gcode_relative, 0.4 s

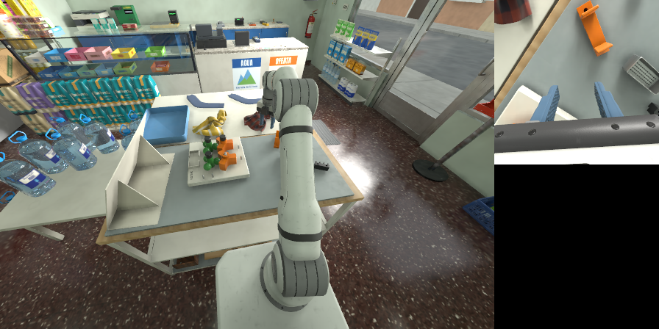R 717 -103 167, 0 0 -100, -71 -71 0, 51. Base. Camera 1 136 678, 66 -12 -74, -18 -98 0

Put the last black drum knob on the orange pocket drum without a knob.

G91 G1 X4.7 Y-79.6 Z-12.0 A0.5 B-0.1 C32.7 S50.7
